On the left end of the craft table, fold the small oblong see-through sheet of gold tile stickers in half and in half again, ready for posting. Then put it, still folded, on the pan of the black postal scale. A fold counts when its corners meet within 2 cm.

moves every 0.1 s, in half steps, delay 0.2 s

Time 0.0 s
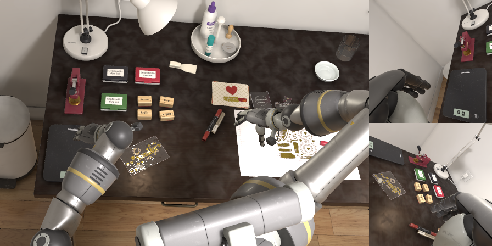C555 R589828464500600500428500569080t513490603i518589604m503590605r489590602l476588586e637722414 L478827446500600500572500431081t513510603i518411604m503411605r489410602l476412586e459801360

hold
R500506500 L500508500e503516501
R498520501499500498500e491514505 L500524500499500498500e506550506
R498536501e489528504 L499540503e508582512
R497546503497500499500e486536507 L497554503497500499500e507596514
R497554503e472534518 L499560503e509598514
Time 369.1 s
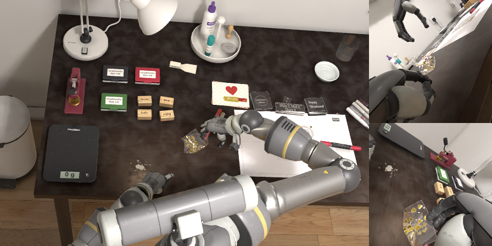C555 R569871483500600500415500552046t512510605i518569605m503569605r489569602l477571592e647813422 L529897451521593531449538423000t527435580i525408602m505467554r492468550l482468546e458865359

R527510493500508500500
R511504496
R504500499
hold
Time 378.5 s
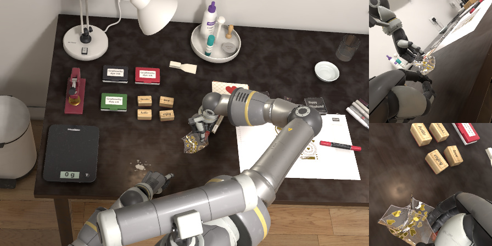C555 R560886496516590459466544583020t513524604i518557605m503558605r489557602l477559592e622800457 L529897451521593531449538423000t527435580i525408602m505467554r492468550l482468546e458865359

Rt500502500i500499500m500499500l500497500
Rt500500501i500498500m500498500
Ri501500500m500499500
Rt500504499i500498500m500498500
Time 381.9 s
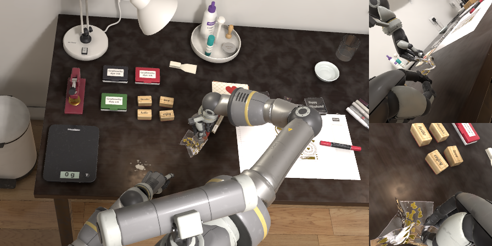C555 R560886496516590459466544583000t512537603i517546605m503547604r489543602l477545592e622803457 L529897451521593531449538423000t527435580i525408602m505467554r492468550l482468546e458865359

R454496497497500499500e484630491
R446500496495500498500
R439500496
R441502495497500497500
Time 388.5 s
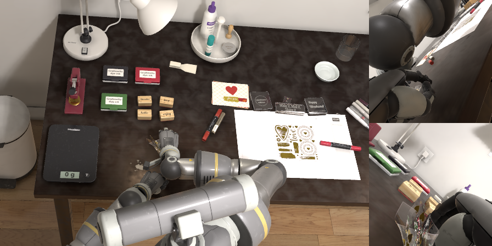C555 R529896496497588548495452588012t513527604i518552605m503553605r489548603l477549592e610855445 L524894449521593531449538423000t527435580i525408602m505467554r492468550l482468546e455863357

L452476477
L465484485
Ri500499501 L482492491
hold
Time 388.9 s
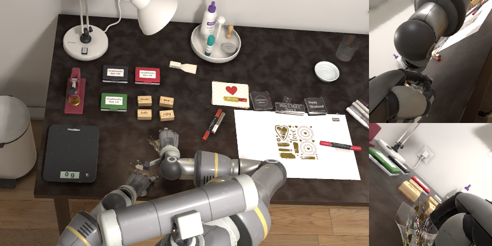C555 R529896496497588548495452588012t513527604i518552605m503552605r489547603l477549592e610855445 L514889445521593531449538423000t527435580i525408602m505467554r492468550l482468546e446858351

Ri500499500r500499500l500499500
Ri500499500m500499500
Rt500499501r500499500l500499500
R500496506499494498500t500497501i500501500m500501500r500501500l500502500
R498490513497488499500t500498501m500501500r500504500l500504500
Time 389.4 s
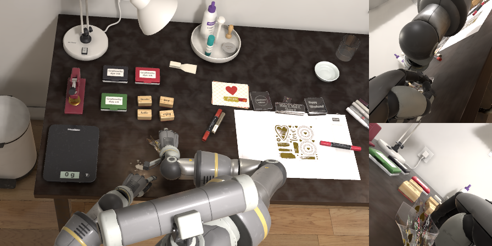C555 R529896496497588548495452588011t513528604i518551606m503552605r489546603l476548592e610855445 L514889444521593531449538423000t527435580i525408602m505467554r492468550l482468546e445858351

R498490513496486499500t500496500i500505500m500504500r501507499l500508500
R496492508496486499500t500501500i500501500m500500499r500505500l500505500
R498496505496486499500t500497500i500503500m500503500r500507500l500506500
R498500505493486498500t500499500i500500499m500501500r500503500l500502500 L498500501
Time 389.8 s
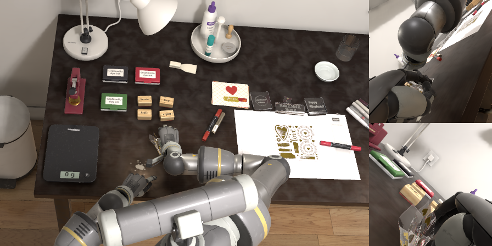C555 R528894498493589544485455588016t513525605i518554605m503554605r490552602l476555592e613850447 L514889444521593531449538423000t527435580i525408602m505467554r492468550l482468546e445858351

R498498505493484498500t500496500i500504500m500504500r500505500l500505500
R498498505496484499500t500499500i500501500m500501500r500501500l501501500e511468513 L500500500
R497500503496480499500t500497500i500504500m500503500r500503500l501504500
R493500505495472498500t500499500i500501500m500501500r500501500l500501500
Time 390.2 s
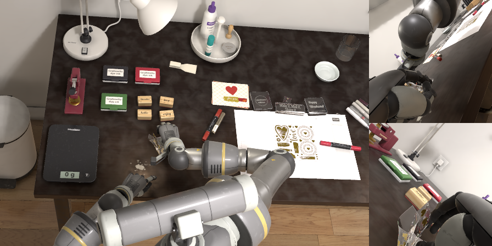C555 R528894499489591540475459588021t513522605i518556605m503557605r489557602l477559592e615844450 L514889444521593531449538423000t527435580i525408602m505467554r492468550l482468546e445858351

R493498505495466498500t500496500i500504500m500504500r500504500l500504500
R492498503496466499500t500499500i500501500m500501500r500501500l500501500
R492498501496466499500t500496500i500503500m500503500r500504500l500503500
R492500501497466497500t500499500i500501500m500501500r500501500l500501500
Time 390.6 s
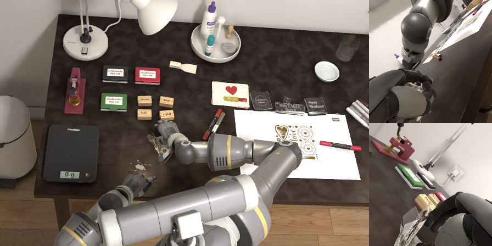C555 R526894499482593533455462581027t513520605i518559605m503560605r489560602l477561592e619835452 L514889444521593531449538423000t527435580i525408602m505467554r492468550l482468546e445858351

R490500501497466497500t500496500i500504500m500504500r500503500l500504500
R490500501495466498500t500499500i500501500m500501500r500500499l500501500
R491496499497466499500t500496500i500503500m500503500r500503500l500503500
R494498496499466498500t500499500i500501500m500501500r500501500l500501500
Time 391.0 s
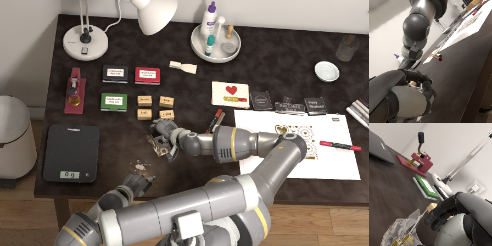C555 R524894499476594525434466567032t512517605i518562605m503562605r489562602l477564592e620829454 L514889444521593531449538423000t527435580i525408602m505467554r492468550l482468546e445858351

R494500494500466500500t500496500i500504500m500504500r500504500l500504500
R494500494500466500500t500499500i500501500m500501500r500501500l500501500
R496500495500470500500t500496500i500503500m500503500r500504500l500503500
R496500495498474501500t500493500i500506500m500506500r500506500l500506500
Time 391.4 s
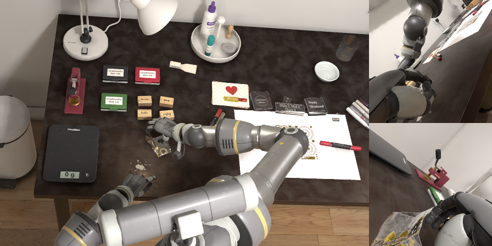C555 R522893498471594517417466545038t512514605i518565605m503565605r489565602l477567592e619824456 L514889444521593531449538423000t527435580i525408602m505467554r492468550l482468546e445858351

R496500495498476501500t500499500i500501500m500501500r500501500l500501500
R494500496500482500500t500497500i500502500m500502500r500502500l500502500
R496500495500486500500t500495500i500504500m500504500r500505500l500504500
R501500497500490500500t500491500i500509500m500509500r500509500l500508499
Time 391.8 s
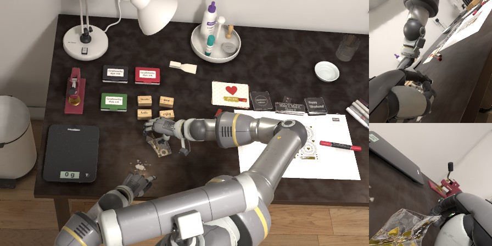C555 R521893496468594511411466531045t512510605i518568605m503568605r489569602l477571592e617819459 L514889444521593531449538423000t527435580i525408602m505467554r492468550l482468546e445858351

R501500497500492500500t500491500i500509500m500509500r500509500l500507498
R498504494499490498500i500506500
R497500497500488500500t501499500i500501500m500501500r500501500l500501500
R499500498499484498500t501499500i500501500m500501500r500501500l500502499
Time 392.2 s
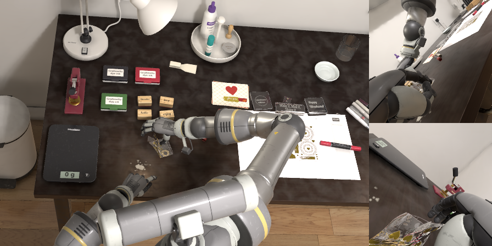C555 R520893496467594509409466524064t512501605i518578605m503578605r489578602l477578591e614814462 L514889444521593531449538423000t527435580i525408602m505467554r492468550l482468546e445858351

R500502494499476496500
R499502492499468496500l500501500
R501504491500466494500
R501502491500468494500t500501500i500499500m500499500r500497500l500498501
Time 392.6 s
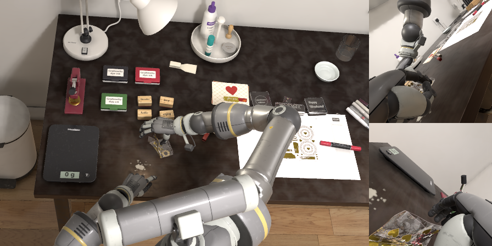C555 R520893494468595502405468506065t513501605i518578605m503578605r489579602l476580590e609809465 L514889444521593531449538423000t527435580i525408602m505467554r492468550l482468546e445858351

R499502492500468494500t500506500i500496500m500498500r500494500l500495502
R501502491500466494500t499500500i500499500m501500500r500499500l500499500e474496511
R501502491500466494500t500499500m500499500l500501499e478502510
R501502491500466494500t500498500i500501500e476506511
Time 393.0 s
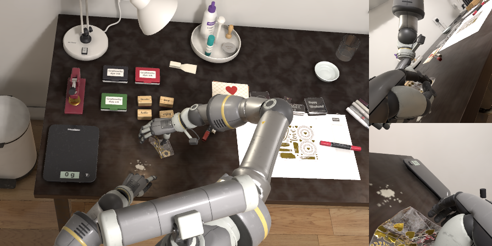C555 R521894492473596495406472481061t513503605i518576605m504577605r489576602l477576592e603807468 L514889444521593531449538423000t527435580i525408602m505467554r492468550l482468546e445858351

R501502491502466495500l500503499e479504507
R502502493501476496500e485504505
R501500497499490498500
R500502500
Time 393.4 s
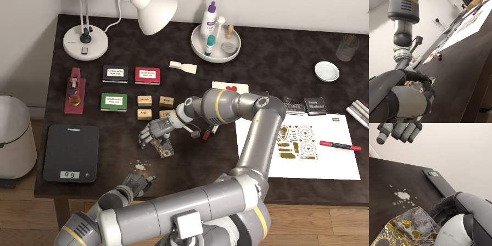C555 R521894490478597491410476463062t513502605i518577605m503577605r489577602l477577591e599808470 L514889444521593531449538423000t527435580i525408602m505467554r492468550l482468546e445858351

hold
hold
hold
Rt500499500m500499500r500499500l500499500 L515502507500488500500
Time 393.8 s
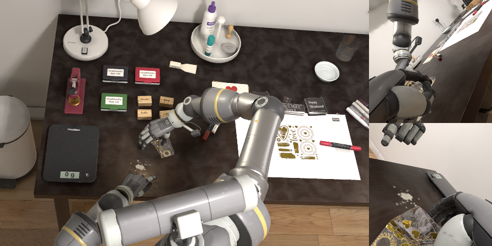C555 R521894490478597490411476462062t513502605i518577605m503577605r489577602l477578591e598808470 L514889444521593531449538423000t527435580i525408602m505467554r492468550l482468546e445858351

R503500501r500498500l500498501 L530502513498478501500
R504500501501498502500t500505500i500497500m500499500r500494500l500495501e506510498 L537500515498474501500
R503500501t500500499i500499500m500499500r500499500l500499500e509512495 L535500515499472503500
Rt500502500i500498500m500498500e507508495 L537502515498472501500
